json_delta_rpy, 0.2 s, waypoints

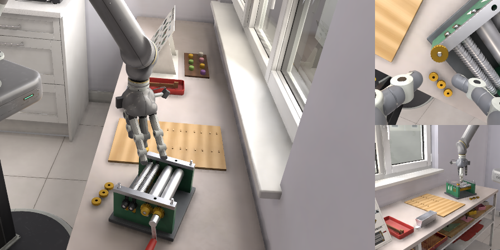R 462 215 181, 0 0 -100, 83 -56 0, 40, tips 0 -33 176, 30 125 157, 0 30 178, -30 125 157. Base. Camera 961 -597 858, -32 78 -54, 89 44 10

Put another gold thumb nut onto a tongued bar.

{"arm": {"position": {"x": -7.5, "y": -9.9, "z": 0.1}, "rotation": {"roll": 0.0, "pitch": 0.0, "yaw": 25.5}, "thumb": {"thumb_x": 0.0, "thumb_y": -0.5, "thumb_z": -0.1}, "index": {"index_x": 0.0, "index_y": -0.4, "index_z": 0.4}, "middle": {"middle_x": 0.0, "middle_y": 0.1, "middle_z": -0.1}, "ring": {"ring_x": 0.0, "ring_y": -0.8, "ring_z": 0.4}}}
